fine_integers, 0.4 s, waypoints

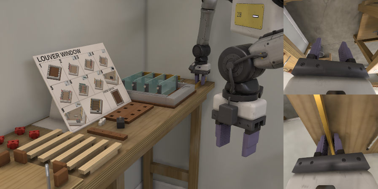R 32 -681 18, 0 0 -100, 84 -54 0, 21. L 266 401 160, 0 1 -100, -57 82 1, 52. Base. Camera 527 1003 453, -10 -95 -28, -99 10 0
3221,-68131,1751,27575,15023,-50,2147,26584,40063,15982,-9457,29911,120,5214,0,0,0

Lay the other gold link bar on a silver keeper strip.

3221,-68131,1551,27579,15018,-51,47,26578,40080,15992,-9457,29911,122,5214,22,42,1
